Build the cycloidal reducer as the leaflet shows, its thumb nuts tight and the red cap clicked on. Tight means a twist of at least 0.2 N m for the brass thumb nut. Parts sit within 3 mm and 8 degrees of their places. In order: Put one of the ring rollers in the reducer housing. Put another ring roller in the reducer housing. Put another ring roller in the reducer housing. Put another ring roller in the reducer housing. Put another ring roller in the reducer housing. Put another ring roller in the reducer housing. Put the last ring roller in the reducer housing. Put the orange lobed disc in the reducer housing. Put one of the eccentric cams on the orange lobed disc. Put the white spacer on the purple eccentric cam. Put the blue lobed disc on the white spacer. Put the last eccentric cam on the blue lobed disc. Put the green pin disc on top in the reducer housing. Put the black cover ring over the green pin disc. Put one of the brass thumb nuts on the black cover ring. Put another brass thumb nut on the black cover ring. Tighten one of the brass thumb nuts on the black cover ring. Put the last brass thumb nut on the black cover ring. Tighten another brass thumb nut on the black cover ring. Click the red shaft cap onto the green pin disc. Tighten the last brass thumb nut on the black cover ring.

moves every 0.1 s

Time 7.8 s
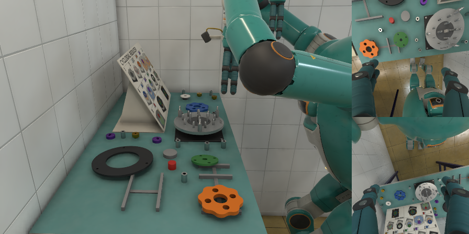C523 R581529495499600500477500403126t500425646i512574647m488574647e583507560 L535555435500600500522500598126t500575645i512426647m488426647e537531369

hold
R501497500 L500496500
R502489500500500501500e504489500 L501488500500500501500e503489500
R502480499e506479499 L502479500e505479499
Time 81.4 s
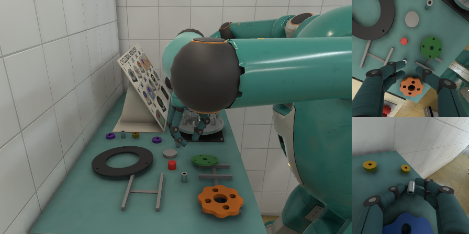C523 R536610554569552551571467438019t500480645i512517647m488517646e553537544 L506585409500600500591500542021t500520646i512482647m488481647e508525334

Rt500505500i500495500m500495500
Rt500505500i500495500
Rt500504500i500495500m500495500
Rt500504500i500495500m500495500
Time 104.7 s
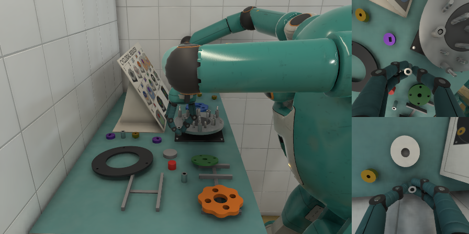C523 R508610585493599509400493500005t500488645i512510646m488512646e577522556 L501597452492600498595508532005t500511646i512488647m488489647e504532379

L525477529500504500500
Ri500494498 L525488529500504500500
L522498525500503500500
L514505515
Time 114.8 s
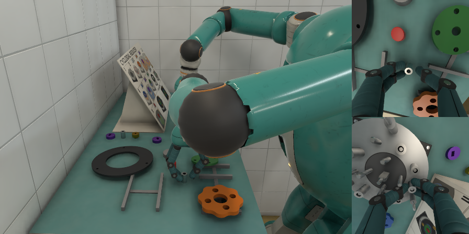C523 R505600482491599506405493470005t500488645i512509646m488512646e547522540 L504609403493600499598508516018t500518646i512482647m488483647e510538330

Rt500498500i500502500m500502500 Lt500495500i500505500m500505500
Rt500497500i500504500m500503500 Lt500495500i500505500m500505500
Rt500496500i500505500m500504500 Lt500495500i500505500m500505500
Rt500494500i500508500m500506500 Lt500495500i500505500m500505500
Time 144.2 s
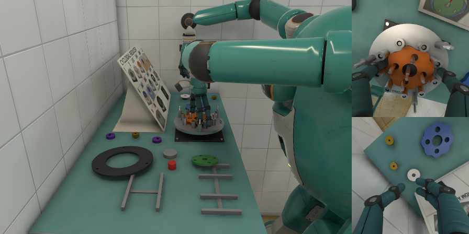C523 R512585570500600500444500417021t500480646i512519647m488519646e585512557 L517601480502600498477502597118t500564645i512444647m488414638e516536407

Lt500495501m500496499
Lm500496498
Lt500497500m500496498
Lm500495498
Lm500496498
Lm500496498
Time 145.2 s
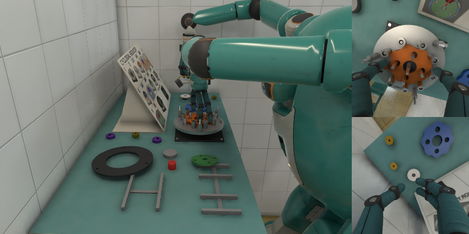C523 R512585570500600500444500417021t500480646i512519647m488519646e585512557 L518596480501600498477502597118t500558645i512445647m488400631e516534407

L499482500
L499489500
hold
hold
hold
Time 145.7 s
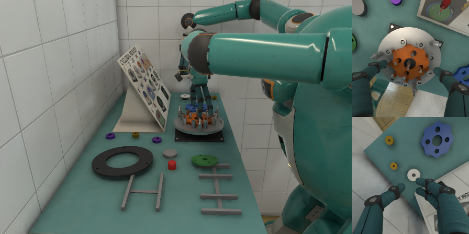C523 R512585570500600500444500417021t500480646i512519647m488519646e585512557 L517592480502600498477502597120t500558645i512445647m488397628e516531406

R499489496t500491500i500508500m500508501 L493499490m500500501
R497480490500499500500t500489500i500510500m500510501 L484497478
R492484472500498500500m500509500 L476495464501500500500m500500501
R487494454500497500500 L471494454
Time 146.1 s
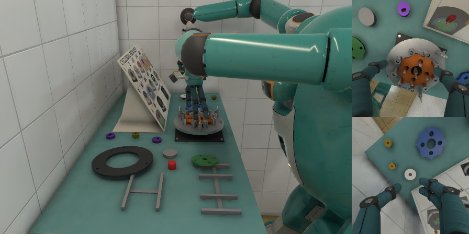C523 R511579564499600500445500416038t500471646i512527647m488527647e585511557 L511591471501600499477501597120t500558645i512445647m488396628e510530397

R484500444500497500500 L467494449500500500500m500499499
R484502442499497500500m500501500e480500495 L465493449m500497497
R485504441499496500500 L466493449500500500500
R485504441499496500500 L467493448
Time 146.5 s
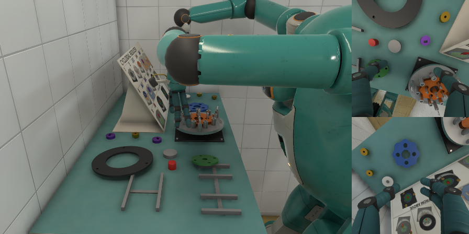C523 R504579539499600500450500414042t500470646i512529647m488529646e576511555 L496587449501600500477500597120t500558645i512445647m488396628e504528375

R485505441499497500500 L468495448
R484503442500497500500 L467493450
R485504443500496500500e465503484 L467492449500500501500
R485505444499496500500 L468492448
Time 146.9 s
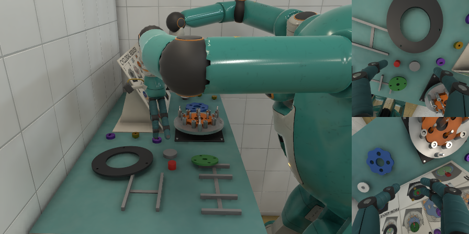C523 R497582513499600500454500411042t500470646i512529647m488529646e562514549 L482585426500600500477500597120t500558645i512445647m488396628e503527354

R485506443499497500500 L468494449
R484507444499497500500 L469494453
R485509446499496500500 L473497460
R486510449500497501500e468506471 L479501469
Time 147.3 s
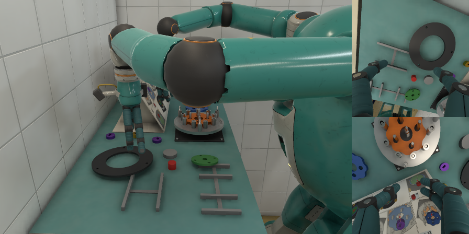C523 R490585488500600499459499409042t500470646i512529647m488529646e546518538 L469582405500600500477500597120t500558645i512445647m488396628e506525340

R487512451500497501500e470506469 L488506483
R487516454499497501500e472510469 L496509494
R489524459499497500500 L500508499
R491529466
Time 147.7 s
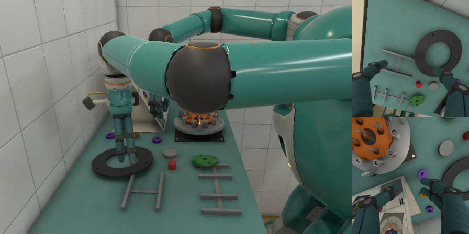C523 R485592468500600499463499407042t500470646i512529647m488529646e533522525 L466586401500600500477500597120t500558645i512445647m488396628e506527338

R494531475500499501500
R497531484500499501500
R498523492
R499514497
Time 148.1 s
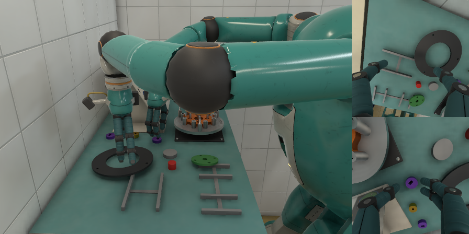C523 R483605460499600499464499407042t500470646i512529647m488529646e529530517 L466585401500600500477500597120t500558645i512445647m488396628e506527338

R500506500
R501502500
hold
hold
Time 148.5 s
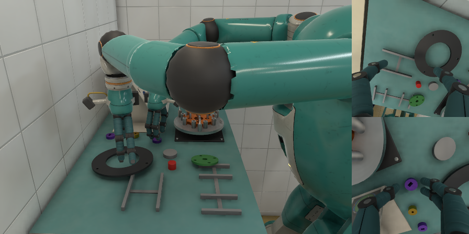C523 R483606460499600499464498407042t500470646i512529647m488529646e529531517 L466585401500600500477500597120t500558645i512445647m488396628e506527338

hold
R500507499500499500500
R500513498500498500500
R500513498
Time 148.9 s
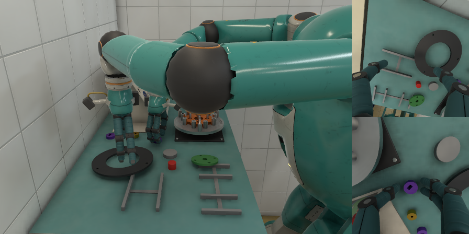C523 R483610459499600499466498406042t500470646i512529647m488529646e529533517 L466585401500600500477500597120t500558645i512445647m488396628e506527338

R499509499500499500500
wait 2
R500502500
hold
Rt500504500i500496500m500496500
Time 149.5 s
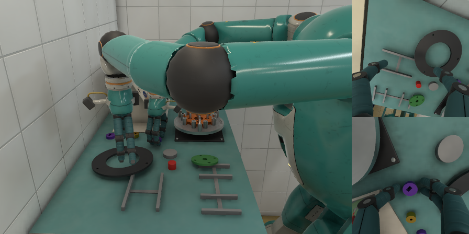C523 R483611459499600499467499406042t500470645i512529647m488529646e528534516 L466585401500600500477500597120t500558645i512445647m488396628e506527338

Rt500505500i500495500m500495500
Ri500495500
Rt500505500i500495500m500495500
Rt500505500i500495500m500495500
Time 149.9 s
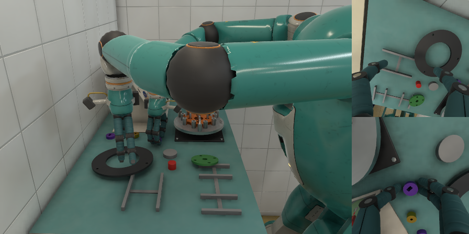C523 R483611459499600499467499406035t500472646i512524647m488524646e528534516 L466585401500600500477500597120t500558645i512445647m488396628e506527338

Rt500505500
Rt500506500
Rt500506500
Rt500507498i500496499m500496499
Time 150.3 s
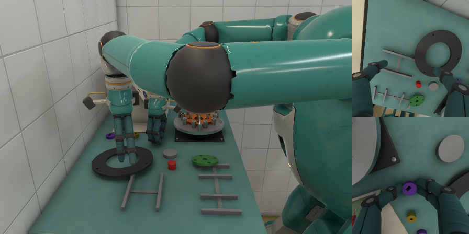C523 R483611459499600500467499406028t500475646i512520647m488521647e528534516 L466585401500600500477500597120t500558645i512445647m488396628e506527338

Rt500513495i500490497m500490497
Rt500517494i500487496m500486496
Rt500513496i500491497m500487496
Rt500511497i500496499m500488497
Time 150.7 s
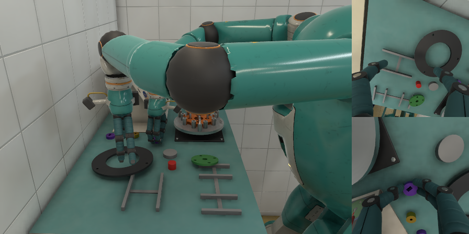C523 R483611459499600499467499406021t500479645i512512644m488520646e528534516 L466585401500600500477500597120t500558645i512445647m488396628e506527338

Rt500509497i500499500m500490497
Rt500508498i500500501m500491498
Rt500507498i500510500
hold
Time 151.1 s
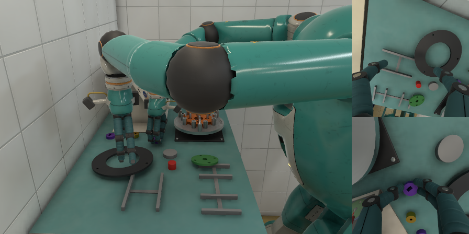C523 R483611459499600499467499406023t500478645i512516645m488521647e528534516 L466585401500600500477500597120t500558645i512445647m488396628e506527338

Ri500518504
Ri500518503
Ri500519503
Ri500519502
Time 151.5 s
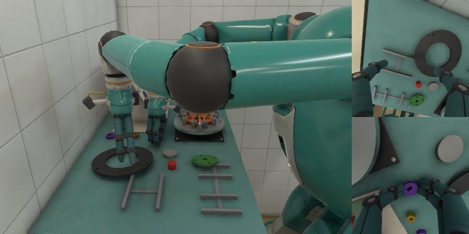C523 R483611459499600499467498406031t500479645i512532647m488521647e528534516 L466585401500600500477500597120t500558645i512445647m488396628e506527338

Ri500519501
Ri500519500
Ri500519499
Ri500519498m500490497
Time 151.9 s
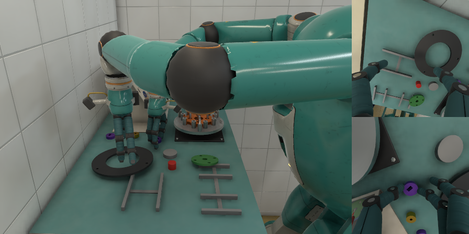C523 R483611459499600498467498406040t500479645i512551648m488521647e528534516 L466585401500600500477500597120t500558645i512445647m488396628e506527338

Ri500519497
Ri500519495
hold
R501500500
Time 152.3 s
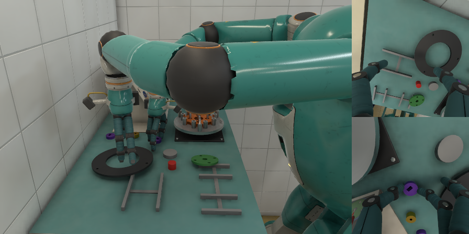C523 R483611459499600499467498406050t500479645i512570643m488521647e528534516 L466585401500600500477500597120t500558645i512445647m488396628e506527338

R501491500500501500500
R501479500500503500500e501485502
R505468502500510500500
R511463505500518499500
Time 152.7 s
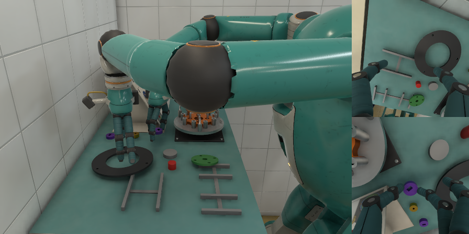C523 R485601459498600499457498410051t500479645i512572643m488521647e529528518 L466585401500600500477500597120t500558645i512445647m488396628e506526338

R517468509500528499500
R521474511500536499500
R523482514500540499500e514484519
R524487516500543499500e515485520
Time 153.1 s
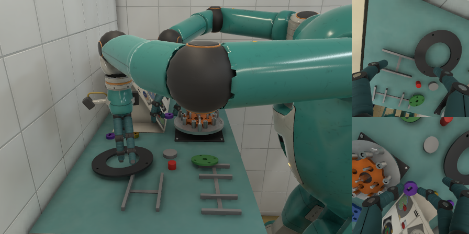C523 R494590465499600499416498446051t500479645i512572643m488521647e534521526 L466585401500600500477500597120t500558645i512445647m488396628e506526338

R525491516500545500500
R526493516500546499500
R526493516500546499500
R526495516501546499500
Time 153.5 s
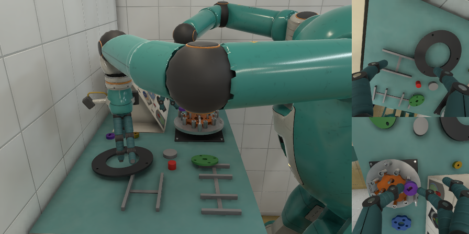C523 R505587472499600500401499513051t500479645i512572643m488521647e542517535 L466585401500600500477500597120t500558645i512445647m488396628e506527338

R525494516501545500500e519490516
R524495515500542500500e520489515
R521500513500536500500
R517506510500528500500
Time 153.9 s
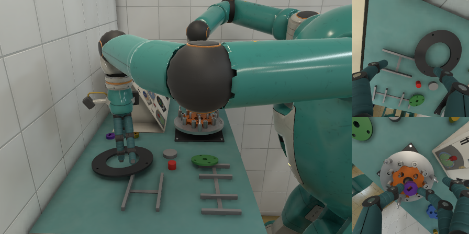C523 R515586478499600502425498566051t500479645i512572643m488521647e551513541 L466585401500600500477500597120t500558645i512445647m488396628e506526338

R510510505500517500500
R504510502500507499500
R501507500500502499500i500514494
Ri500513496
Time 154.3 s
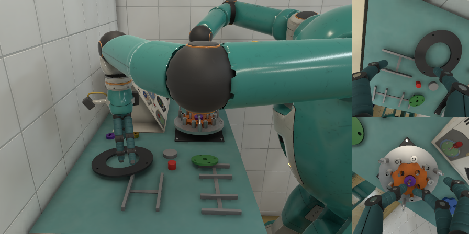C523 R517590479500600502432498574043t500485643i512578641m488512644e552515543 L466585401500600500477500597120t500558645i512445647m488396628e506526338

Ri500511496
Ri500507498
Ri500506498
Ri500506498
Ri500506497
Ri500506497
Ri500506496
Ri500506497
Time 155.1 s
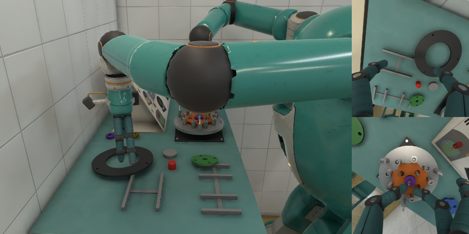C523 R517590479500600502432498573051t500486643i512596634m488512644e552515543 L466585401500600500477500597120t500558645i512445647m488396628e506526338

Rt500487503i500503499m500510503
Ri500505497m500514503
Ri500505496m500514502
hold
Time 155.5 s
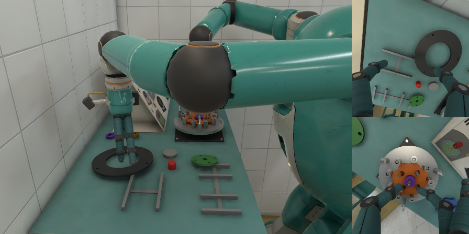C523 R517590479499600502432498573072t500474646i512602630m488524647e552515543 L466585401500600500477500597120t500558645i512445647m488396628e506526338

hold
Rm500501500
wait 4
R500503500499500500500
R500507500
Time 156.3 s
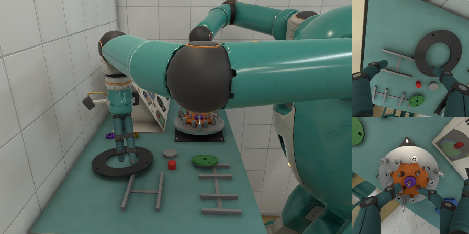C523 R517590479500600501432499573075t500473646i512603628m488526647e552515543 L466585401500600500477500597120t500558645i512445647m488396628e506526338

R500512501
R500515500
R500516500
R499514500
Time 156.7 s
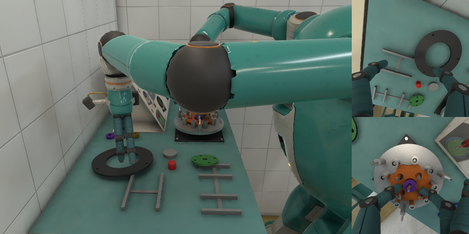C523 R517597479500600501432499574075t500473646i512603628m488526647e551519543 L466585401500600500477500597120t500558645i512445647m488396628e506526338

R499510500
R499505499
R500504499
R501505500t500501499
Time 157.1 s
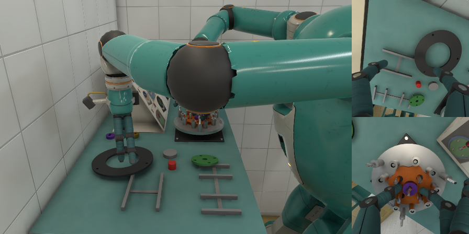C523 R517599479499600501432499573074t500474645i512603628m488526647e551520543 L466585401500600500477500597120t500558645i512445647m488396628e506526338

Rt500502499
R501504500t500504498
R502504500t500505497
Rt500505498
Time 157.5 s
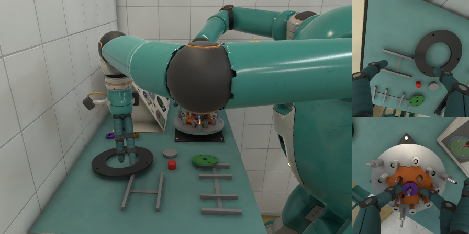C523 R517599479499600501432499573071t500477643i512603628m488527646e550520543 L466585401500600500477500597120t500558645i512445647m488396628e506527338

Rt500501500
Rt500498502m500499502
R501504500499500499500t500496503m500498502
Rt500495503
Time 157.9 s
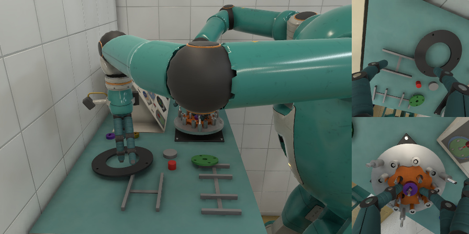C523 R517599479499600501432498573072t500476645i512603628m488526647e550520542 L466585401500600500477500597120t500558645i512445647m488396628e506526338

R501502500m500498502
R501501500t500495502
R500501500t500496500
Rt500498499m500499500
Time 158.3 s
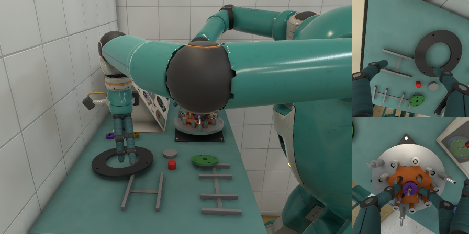C523 R517598479499600501432499573076t500471646i512603628m488525648e550520543 L466585401500600500477500597120t500558645i512445647m488396628e506527338

Rt500501497m500500498
R501501499t500502499m500503497
Rt500501500m500505497
R500500500m500503499
